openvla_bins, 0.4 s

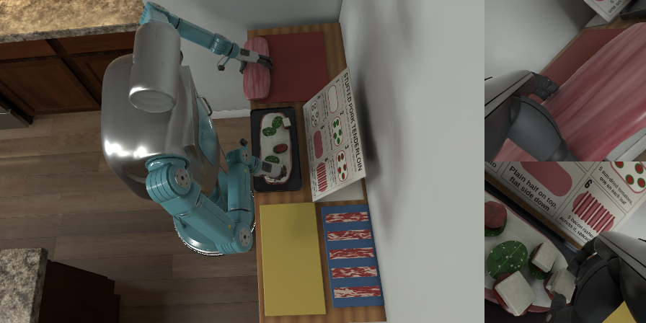R 112 58 1556, 9 38 92, 99 10 -14, 20, tips 16 22 106, 17 69 107, 6 44 72. L 67 -407 1798, 36 38 85, -93 9 36, 96, tips 16 21 118, 22 -111 121, 2 -106 122. Base. Camera 2367, -9 -38 -92

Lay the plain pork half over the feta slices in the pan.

128 128 128 128 128 128 10 128 130 128 128 126 128 128 128 126 128 128 128 128 128 128 255 128 128 128 128 128 128 128 128 128 128 128 128
